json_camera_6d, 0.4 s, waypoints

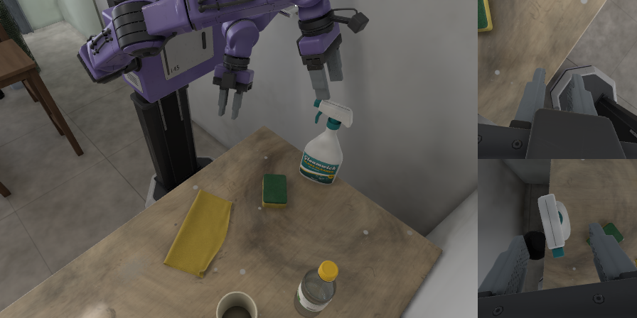R 200 -165 696, 34 75 56, -53 65 -54, 68. L -29 -128 868, -16 88 45, -94 -28 21, 28. Camera 755, 1 -63 -77
{"right": {"position": [0.200, -0.165, 0.696], "rotation": [0.775, 0.112, -0.622, -0.530, 0.650, -0.545], "gripper": 0.068}, "left": {"position": [-0.029, -0.128, 0.868], "rotation": [-0.313, 0.391, -0.865, -0.937, -0.277, 0.214], "gripper": 0.028}}

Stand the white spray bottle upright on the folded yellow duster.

{"right": {"position": [0.209, -0.170, 0.701], "rotation": [0.792, 0.091, -0.604, -0.501, 0.664, -0.556], "gripper": 0.071}, "left": {"position": [-0.029, -0.128, 0.867], "rotation": [-0.313, 0.392, -0.865, -0.937, -0.275, 0.214], "gripper": 0.028}}
